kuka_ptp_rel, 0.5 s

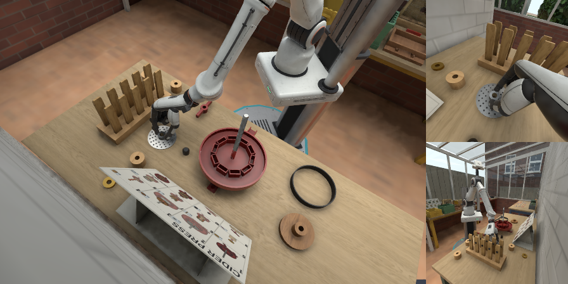R joints -27 34 113 -104 30 157, 673 233 26, 26 31 -91, 76 -65 0, 12, tips 22 42 177, 22 88 178, 9 62 97, -14 57 87, -30 57 78. Torso joints 480. Base. Camera 635 768 783, -17 -51 -84, -98 20 8

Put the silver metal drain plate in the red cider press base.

PTP_REL {A1 0.03, A2 -0.39, A3 0.30, A4 0.14, A5 -0.03, A6 -0.17}
GRIP(0.0)
SET_middle({middle_x 0.2, middle_y 0.8, middle_z -5.1})
SET_ring({ring_x -0.7, ring_y 1.4, ring_z -4.7})
SET_little({little_x -1.4, little_y 1.8, little_z -5.0})
